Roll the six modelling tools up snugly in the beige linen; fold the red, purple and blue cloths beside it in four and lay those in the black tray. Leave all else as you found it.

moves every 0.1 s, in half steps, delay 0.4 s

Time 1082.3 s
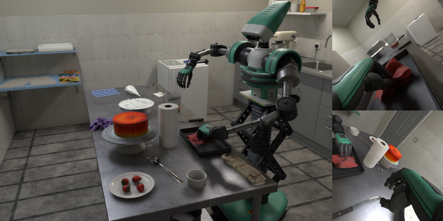C520 R531623716490599486441483421032t515523624i521570626m504571625r488571622l472573609e595579813 L553680633478585548535553423000t516457626i522445626m504450627r487453622l473451610e644619583

hold
L501496498t501478492i498512496m501507496r500498500l499498500
L501492496t500494497i498502498m500496498r499489501l498490501
L502492494t500510499i499487501m500485499r500481500l498483501
L504492495t500516499i499486499m500479501r500481500l500482500
L505492491t500521499i500487499m500485500r501488499l501489499
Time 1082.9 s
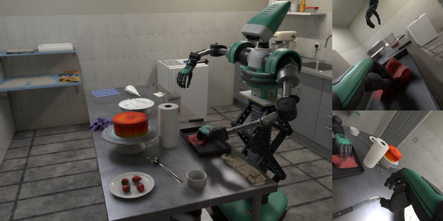C520 R531624716490599486441483421032t515523624i521570626m504571625r488571622l472573609e595579813 L553680633478585548535553423000t516457626i522445626m504450627r487453622l473451610e645619583

L505494487t499513500i500495499m500494499r501494499l501494499
L506496483t499505500l501496499
L509496480r500499500
L508492477
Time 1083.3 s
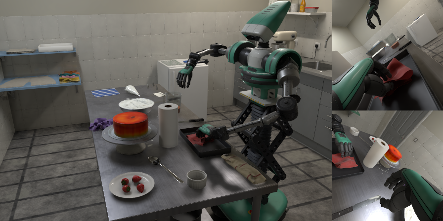C520 R531624716490599486441483421032t515523624i521570626m504571625r488571622l472573609e595579813 L554678631478585548535553423024t516471625i521432626m504431627r487432622l472432610e646618582

L507490479
L505494487
hold
hold
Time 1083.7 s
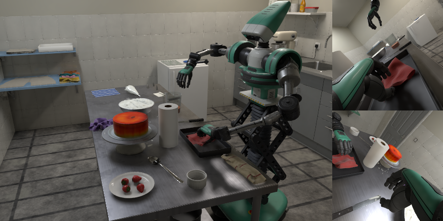C520 R531624716490599486441483421032t515523624i521570626m504571625r488571622l472573609e595579813 L555677627478585548535553423030t515476625i521430626m504431625r488430621l472428609e647617581

hold
L501496498
L501494496500498500500
L503490492498496499500
L505486491496496499500
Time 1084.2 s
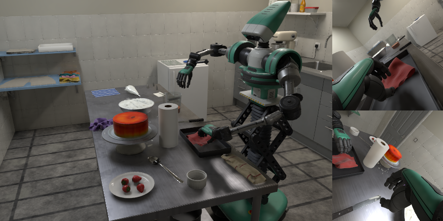C520 R531624716490599486441483421032t515523624i521570626m504571625r488571622l472573609e595579813 L556677626478585548535553423030t515476625i521430626m504431625r488430622l472428609e648616580

L505480491496496499500
L506478489497494497500
L506476489495492496500
L507476492495492496500e516472484
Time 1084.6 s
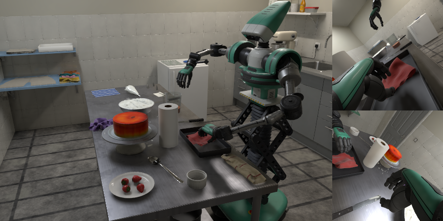C520 R531624716490599486441483421032t515523624i521570626m504571625r488571622l472573609e595579813 L556675624477586547537552423030t515476625i521430626m504431625r488430622l472428609e649615579

L506474494495490496500
L507470498493486496500
L508466503490482492500
L506462506489478490500
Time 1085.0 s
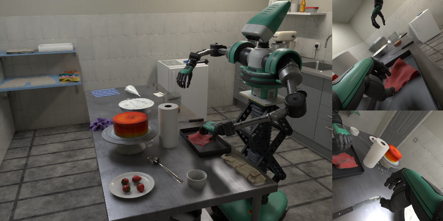C520 R531623716490599486441483421032t515523624i521570626m504571625r488571622l472573609e595579813 L558670622477588542542548423030t515476625i521430626m504431625r488430622l472428609e653610576

L505462510489474488500
L506462515489474488500
L506460515489474490500
L506460515489474490500
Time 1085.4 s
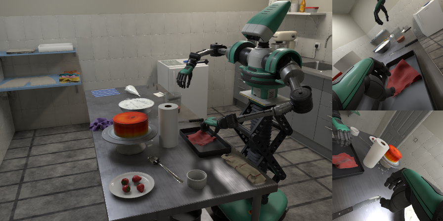C520 R531624716490599486441483421032t515523624i521570626m504571625r488571622l472573609e595579813 L559664622477591534554541426030t515476625i521430626m504431625r488430622l472428609e658603573

L506460515489474488500
L504462514489474488500
L504466512491476490500
L502470511492480493500
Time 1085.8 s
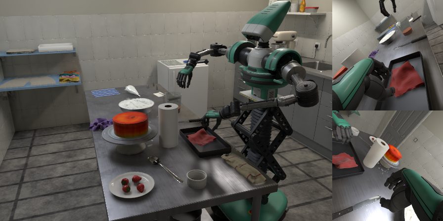C520 R531624716490599486441483421032t515523624i521570626m504571625r488571622l472573609e595579813 L560656624479595522570530435030t515476625i521430626m504430625r488430622l472428609e661594570

L502478507494484494500
L501484504495490496500
hold
L500498500500498500500
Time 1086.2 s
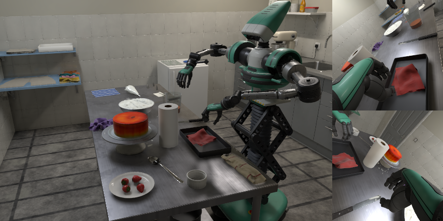C520 R531624716490599486441483421032t515523624i521570626m504571625r488571622l472573609e595579813 L561649627483598512582520446030t515476625i521430626m504430625r488430622l472428609e662590569

L500500500
hold
hold
L495520502502492501500t500497500i500503500m500503500r500503500l500503500
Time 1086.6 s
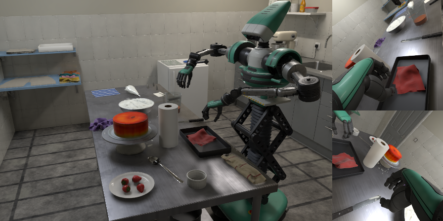C520 R531624716490599486441483421032t515523624i521570626m504571625r488571622l472573609e595579813 L561647627484598509585518450030t515476625i521430626m504430625r488430622l472428609e661590569

L492540504501482503500t500496499m500501499
L489548507501478504500t501490498i500505499m500502499
L489546507500476506500t500498500i500502500m500501500e488522504
L487548508502476507500t500496499i500503499m500502500
L487550508502476505500t500504501i500499500m500501501
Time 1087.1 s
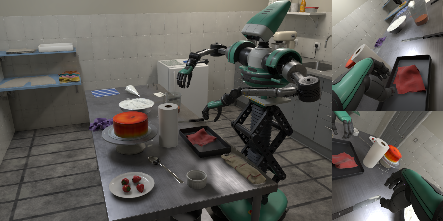C520 R531623716490599486441483421032t515523624i521570626m504571625r488571622l472573609e595579813 L561650627484598509587518454027t515474625i521432626m504432625r488432622l472430609e660592570

L487550506502476505500
L487546506500476506500t500504501
L489546507500476506500
L489544507500478506500
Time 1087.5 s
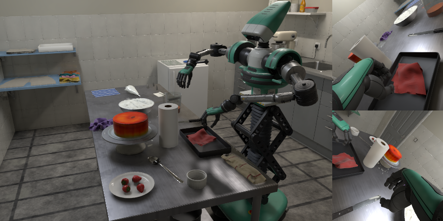C520 R531624716490599486441483421032t515523624i521570626m504571625r488571622l472573609e595579813 L558660629479597507592522469019t515469623i521436625m504434625r488433622l472431609e658598571

L492536504501486504500
L497524503
L498516499500498500500
L500514500
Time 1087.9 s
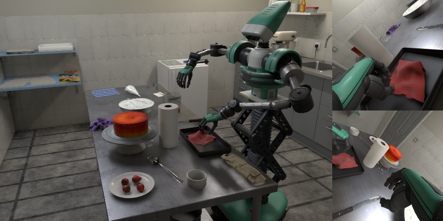C520 R531623716490599486441483421032t515523624i521570626m504571625r488571622l472573609e595579813 L555671630474596503596526487024t515473624i521434625m504434625r488433622l472431609e656608575

L501514498
L501516498
L500516500
L500516500
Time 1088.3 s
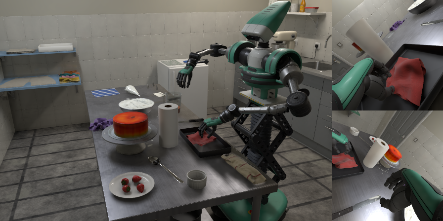C520 R531623716490599486441483421032t515523624i521570626m504571625r488571622l472573609e595579813 L554675630473596503596527490024t515473624i521434625m504434625r488433622l472431609e655611576

L498514499
L496512499
L494506500
L492500499
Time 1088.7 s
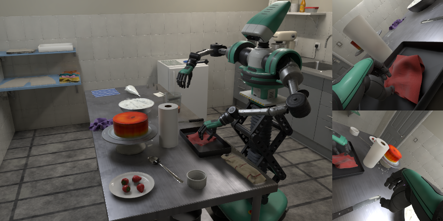C520 R531624716490599486441483421032t515523624i521570626m504571625r488571622l472573609e595579813 L554678630473596503596527490024t515473624i521434625m504434625r488433622l472431609e655612577

L490498499
L488498498
L489498496
L489498496
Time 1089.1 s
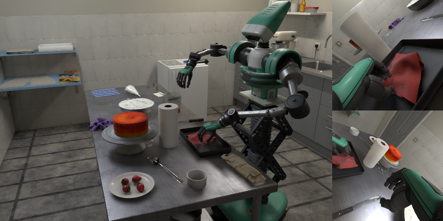C520 R531624716490599486441483421032t515523624i521570626m504571625r488571622l472573609e595579813 L553680630473596503596527490024t515473624i521434625m504434625r488433622l472431609e654613578

L489500496
L489500496
L489500496
L490500499
